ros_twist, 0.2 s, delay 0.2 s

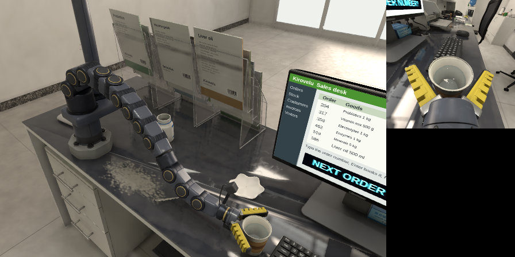R 739 27 77, 98 17 -11, 17 -99 0, 88. Camera 907 -433 707, -54 63 -56, 76 65 0

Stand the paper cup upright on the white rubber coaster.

twist: {linear: {x: 0.003, y: 0.002, z: -0.047}, angular: {x: 0.00, y: 0.00, z: 0.00}}
gripper: {position: 0.088}
